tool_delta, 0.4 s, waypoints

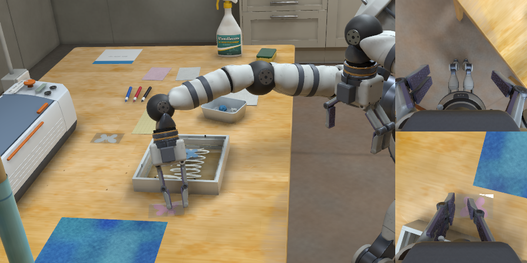R -109 747 1007, 10 89 -44, -99 7 -9, 28. L 289 555 930, 0 100 0, -57 0 82, 120. Camera 773, -4 48 87, 100 8 0

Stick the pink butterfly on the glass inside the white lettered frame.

R502503497499500499498 L500500500
